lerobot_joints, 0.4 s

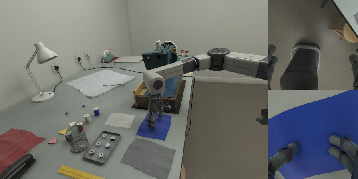R joints -13 92 27 82 -88 83 145, 533 -611 777, 1 0 -100, 88 47 1, 54, tips 0 -35 145, 12 36 147, -12 36 147. L joints 136 2 -75 77 114 -109 173, 557 -96 1106, 0 0 -100, 0 -100 0, 126, tips 0 75 145, 12 -74 147, -12 -74 147. Torso joints 105. Camera 839 -59 1290, -31 -84 -44, -92 39 -11
{"right_j1.pos": -13.4, "right_j2.pos": 91.8, "right_j3.pos": 26.5, "right_j4.pos": 82.2, "right_j5.pos": -87.7, "right_j6.pos": 83.5, "right_j7.pos": 144.8, "right_grip.pos": 43, "right_thumb_x.pos": 0.0, "right_thumb_y.pos": -35.3, "right_thumb_z.pos": 145.3, "right_index_x.pos": 11.5, "right_index_y.pos": 35.8, "right_index_z.pos": 146.6, "right_middle_x.pos": -11.5, "right_middle_y.pos": 35.7, "right_middle_z.pos": 146.6, "left_j1.pos": 136.1, "left_j2.pos": 1.9, "left_j3.pos": -75.4, "left_j4.pos": 77.2, "left_j5.pos": 114.4, "left_j6.pos": -109.5, "left_j7.pos": 173.1, "left_grip.pos": 100, "left_thumb_x.pos": 0.0, "left_thumb_y.pos": 75.1, "left_thumb_z.pos": 145.5, "left_index_x.pos": 11.5, "left_index_y.pos": -74.0, "left_index_z.pos": 146.6, "left_middle_x.pos": -11.5, "left_middle_y.pos": -74.0, "left_middle_z.pos": 146.6, "t1.pos": 105.5}

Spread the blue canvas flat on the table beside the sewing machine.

{"right_j1.pos": -12.1, "right_j2.pos": 94.2, "right_j3.pos": 27.1, "right_j4.pos": 79.7, "right_j5.pos": -85.9, "right_j6.pos": 85.8, "right_j7.pos": 141.6, "right_grip.pos": 44, "right_thumb_x.pos": 0.0, "right_thumb_y.pos": -36.9, "right_thumb_z.pos": 145.9, "right_index_x.pos": 11.5, "right_index_y.pos": 35.3, "right_index_z.pos": 146.8, "right_middle_x.pos": -11.5, "right_middle_y.pos": 35.6, "right_middle_z.pos": 146.5, "left_j1.pos": 136.2, "left_j2.pos": 2.0, "left_j3.pos": -75.4, "left_j4.pos": 77.4, "left_j5.pos": 114.4, "left_j6.pos": -109.5, "left_j7.pos": 173.2, "left_grip.pos": 100, "left_thumb_x.pos": 0.0, "left_thumb_y.pos": 75.1, "left_thumb_z.pos": 145.5, "left_index_x.pos": 11.5, "left_index_y.pos": -74.0, "left_index_z.pos": 146.6, "left_middle_x.pos": -11.5, "left_middle_y.pos": -74.0, "left_middle_z.pos": 146.6, "t1.pos": 105.2}
